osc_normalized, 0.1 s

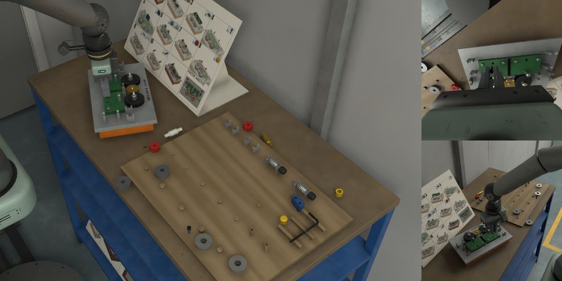R 417 24 108, 0 0 -100, 42 91 0, 8. Base. Camera -37 -1047 1040, 43 56 -71, 80 -60 0

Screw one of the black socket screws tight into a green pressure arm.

[0.003, 0.004, -0.010, 0.008, 0.011, 0.013, 1.00, 0.000, 0.000, 0.000]
